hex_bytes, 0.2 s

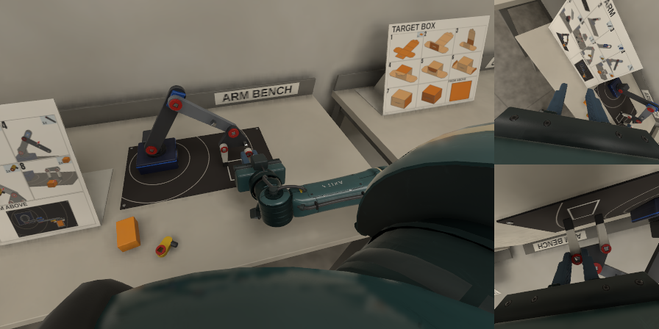R 6 438 425, -23 30 93, -97 -3 -24, 20. L -440 176 60, -27 83 49, 55 -29 79, 36. Base. Head -32 48. Camera 520, 0 74 67, 100 0 0

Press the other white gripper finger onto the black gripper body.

7E280B85D81B7FF809FFF800800800800800800AC6800800800800800
